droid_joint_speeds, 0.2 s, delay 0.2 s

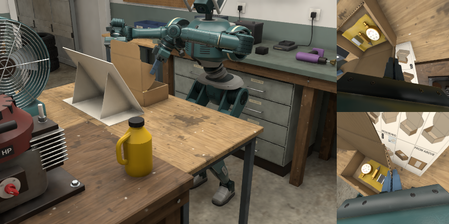R joints 84 56 -65 105 86 -71 9, 544 -195 178, 50 41 -76, 63 -77 0, 2. L joints 105 39 -89 97 -88 71 21, 542 96 175, 39 -32 -87, 64 77 0, 2. Torso joints 306. Base. Camera 1565 1236 637, -64 -65 -40, -71 70 -1

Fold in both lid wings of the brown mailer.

[0.10, -0.19, -0.10, 0.24, -0.54, -0.34, 1.09, 1.00, 0.12, -0.20, -0.11, 0.12, -0.28, 0.18, 1.02, 1.00, 0.001, 0.000, 0.000, 0.00]
